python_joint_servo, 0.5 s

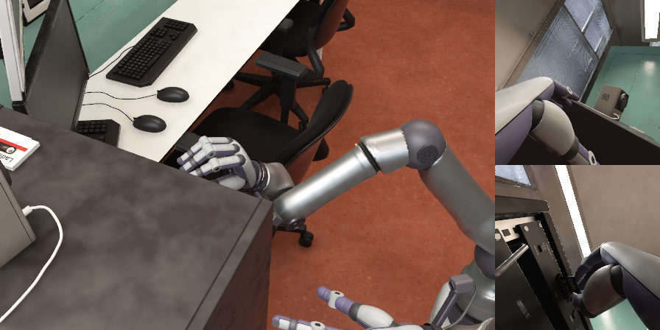R joints -16 38 90 -35 -80 7, 661 -25 1314, 73 65 19, -22 -4 98, 14, tips 17 38 136, 24 69 138, 6 68 137, -13 69 134. L joints -42 -13 114 67 -52 -28, 447 190 1338, 91 -38 -18, -42 -76 -49, 106, tips 17 12 136, 28 -115 137, 5 -116 138, -18 -116 134. Camera 465 514 1953, 12 -67 -73, -98 -18 0
right.servo_j([-0.281, 0.661, 1.576, -0.611, -1.392, 0.117])
right.gripper.move(0.014)
right.move_thumb(0.017, 0.038, 0.136)
right.move_index(0.024, 0.069, 0.138)
right.move_middle(0.006, 0.068, 0.137)
right.move_ring(-0.013, 0.069, 0.134)
left.servo_j([-0.738, -0.232, 1.987, 1.168, -0.915, -0.490])
left.gripper.move(0.106)
left.move_thumb(0.017, 0.012, 0.136)
left.move_index(0.028, -0.115, 0.137)
left.move_middle(0.005, -0.116, 0.138)
left.move_ring(-0.018, -0.116, 0.134)

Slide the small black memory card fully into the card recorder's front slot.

right.servo_j([-0.264, 0.634, 1.616, -0.622, -1.411, 0.120])
right.gripper.move(0.029)
right.move_thumb(0.017, 0.029, 0.137)
right.move_index(0.024, 0.073, 0.138)
right.move_middle(0.005, 0.074, 0.137)
right.move_ring(-0.014, 0.074, 0.134)
